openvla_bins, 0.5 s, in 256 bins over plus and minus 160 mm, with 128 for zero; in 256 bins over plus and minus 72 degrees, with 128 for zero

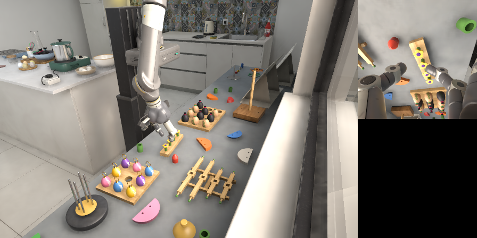R -61 71 1016, 22 75 62, -70 -32 63, 40, tips 0 -36 175, 30 120 161, 0 28 177, -30 121 161. Base. Camera 1451, -3 -88 -48

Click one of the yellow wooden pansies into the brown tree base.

129 137 129 128 122 126 70 128 128 128 128 129 127 128 130 129 128 129 127 128 128 128
